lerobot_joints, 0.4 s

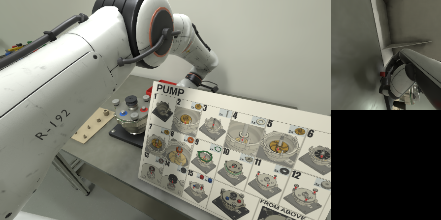R joints 21 68 54 -45 144 83, 573 -117 880, -9 63 -77, -100 -9 4, 13, tips 24 42 154, 25 91 156, 9 62 105, -14 57 93, -30 56 84. Torso joints 586. Camera 136 -216 1321, 76 17 -63, 18 -98 -5
{"j1.pos": 20.6, "j2.pos": 67.7, "j3.pos": 54.1, "j4.pos": -45.4, "j5.pos": 143.8, "j6.pos": 83.3, "grip.pos": 9, "thumb_x.pos": 24.1, "thumb_y.pos": 42.3, "thumb_z.pos": 154.4, "index_x.pos": 24.7, "index_y.pos": 91.1, "index_z.pos": 156.1, "middle_x.pos": 8.6, "middle_y.pos": 61.8, "middle_z.pos": 105.5, "ring_x.pos": -13.7, "ring_y.pos": 57.4, "ring_z.pos": 93.3, "little_x.pos": -30.2, "little_y.pos": 55.8, "little_z.pos": 84.5, "t1.pos": 585.7}

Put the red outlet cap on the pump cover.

{"j1.pos": 20.5, "j2.pos": 68.7, "j3.pos": 53.9, "j4.pos": -43.9, "j5.pos": 142.1, "j6.pos": 84.3, "grip.pos": 10, "thumb_x.pos": 24.1, "thumb_y.pos": 42.7, "thumb_z.pos": 154.4, "index_x.pos": 24.0, "index_y.pos": 90.7, "index_z.pos": 155.9, "middle_x.pos": 8.5, "middle_y.pos": 62.3, "middle_z.pos": 105.0, "ring_x.pos": -13.8, "ring_y.pos": 57.4, "ring_z.pos": 93.4, "little_x.pos": -29.6, "little_y.pos": 55.8, "little_z.pos": 83.8, "t1.pos": 585.7}
